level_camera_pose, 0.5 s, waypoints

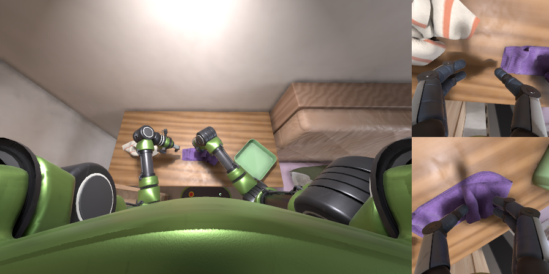R 5 856 280, 29 95 -10, 90 -31 -32, 43, tips 0 -31 146, 12 30 147, -12 30 147. L -215 832 281, 0 100 0, 100 0 0, 51, tips 0 35 146, 12 -34 146, -12 -33 146. Base. Head 0 66. Camera 1696, 0 91 41, 100 0 0
R501714320529595490590469468043t500500500i500500500m500500500 L446708320500600500600500500051t500500500i500500500m500500500 B500500500 E500500

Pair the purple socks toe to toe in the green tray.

R505704319512599496595488471048t500498500i500503500m500502500
